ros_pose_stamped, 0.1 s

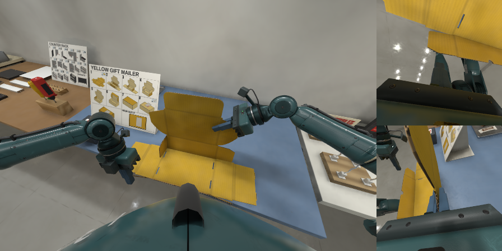R 457 -103 185, 20 77 -60, 97 -26 -2, 3. L 302 195 92, -28 -15 -95, -18 -96 20, 0. Base. Head 0 45. Camera 110 0 539, 71 0 -71, 0 -100 0
right_pose: {position: {x: 0.4574, y: -0.1035, z: 0.1846}, orientation: {x: -0.712, y: -0.542, z: -0.349, w: 0.277}}
right_gripper: {position: 0.0027}
left_pose: {position: {x: 0.3023, y: 0.1953, z: 0.0922}, orientation: {x: 0.982, y: -0.102, z: -0.132, w: 0.090}}
left_gripper: {position: 0.0000}
base: {forward: 0.0000, left: 0.0000, turn_left: 0.000}
head: {pan: -0.001, tilt: 0.784}

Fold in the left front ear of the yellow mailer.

right_pose: {position: {x: 0.4574, y: -0.1037, z: 0.1840}, orientation: {x: -0.713, y: -0.544, z: -0.347, w: 0.275}}
right_gripper: {position: 0.0000}
left_pose: {position: {x: 0.2981, y: 0.2013, z: 0.0433}, orientation: {x: 0.986, y: -0.113, z: -0.042, w: 0.117}}
base: {forward: 0.0000, left: 0.0001, turn_left: 0.000}
head: {pan: -0.003, tilt: 0.784}
